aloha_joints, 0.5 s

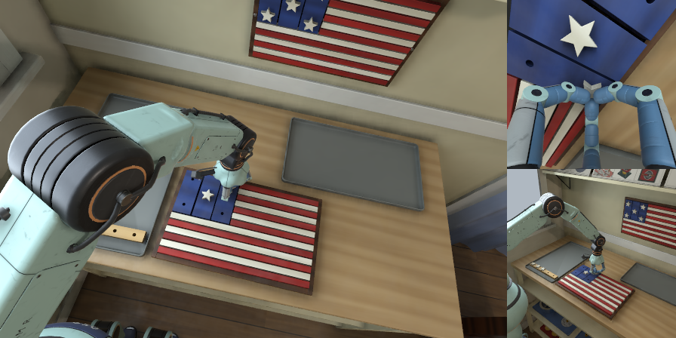R joints 28 50 85 3 41 -24, 504 -273 876, 0 0 -100, 99 -10 0, 4, tips 0 -11 131, 10 6 131, -7 4 131. Torso joints 320. Base. Camera 160 -308 1647, 47 -3 -88, 14 -99 10
[0.489, 0.869, 1.488, 0.047, 0.724, -0.422, 0.03, 0.000, -0.011, 0.131, 0.010, 0.006, 0.131, -0.007, 0.004, 0.131, 0.320, 0.000, 0.000, 0.000]

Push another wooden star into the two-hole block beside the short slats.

[0.488, 0.902, 1.469, 0.049, 0.715, -0.424, 0.05, 0.000, -0.010, 0.133, 0.013, 0.008, 0.133, -0.010, 0.005, 0.132, 0.319, 0.000, 0.000, 0.000]
